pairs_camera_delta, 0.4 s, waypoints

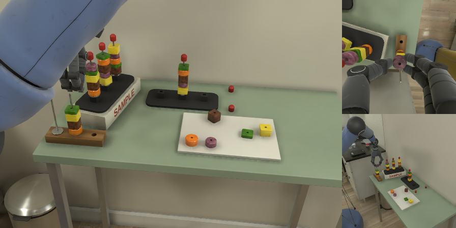R -254 -89 992, 0 84 54, -10 54 -84, 23, tips 0 -24 176, 15 21 178, -15 20 178. Base. Camera 674, 1 -83 -56

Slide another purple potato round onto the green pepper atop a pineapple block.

position x=-24 y=+9 z=-2 rotation rx=-0.3 ry=-0.6 rz=+0.9 grip=-15 thumb thumb_x=+0 thumb_y=+10 thumb_z=-3 index index_x=+0 index_y=-7 index_z=-2 middle middle_x=+0 middle_y=-6 middle_z=-2 | base forward=+0 left=+0 turn_left=+0.0
